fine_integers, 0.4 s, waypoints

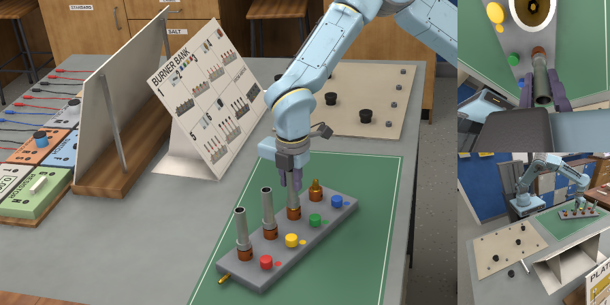R 528 272 114, 0 0 -100, 93 -36 0, 21. Base. Camera 262 1320 860, 31 -80 -52, -95 -30 -11
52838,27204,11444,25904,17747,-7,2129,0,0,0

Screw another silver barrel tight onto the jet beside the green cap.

52960,27388,11341,28435,13320,-10,1159,-1,-3,0
